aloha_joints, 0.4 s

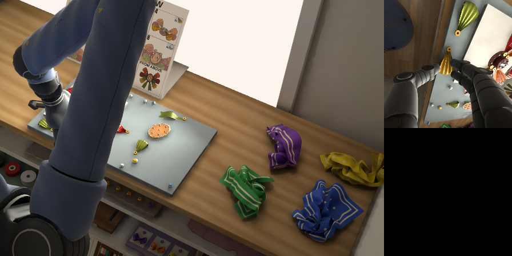R joints 138 -1 -126 132 -47 8 -159, 535 51 48, 24 -10 -97, 95 22 22, 22, tips 0 -30 177, 15 13 179, -15 17 180. Torso joints 554. Camera -436 -730 1416, 63 27 -73, 47 -88 8
[2.405, -0.022, -2.192, 2.305, -0.821, 0.133, -2.779, 0.15, 0.000, -0.030, 0.177, 0.015, 0.013, 0.179, -0.015, 0.017, 0.180, 0.554]

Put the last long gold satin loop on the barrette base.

[2.418, -0.012, -2.184, 2.302, -0.825, 0.154, -2.788, 0.05, 0.000, -0.016, 0.173, 0.015, 0.006, 0.176, -0.015, 0.004, 0.175, 0.554]
